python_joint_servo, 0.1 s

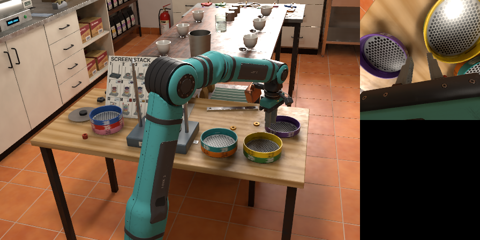R joints 3 13 97 0 69 -91, 773 -39 94, 0 1 -100, -100 4 0, 30. Base. Camera -422 -681 876, 62 61 -49, 67 -74 -6
arm.servo_j([0.057, 0.228, 1.695, 0.007, 1.212, -1.593])
arm.gripper.move(0.030)
base.move(0.000, 0.000, 0.000)

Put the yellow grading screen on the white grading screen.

arm.servo_j([0.105, 0.128, 1.819, -0.002, 1.190, -1.944])
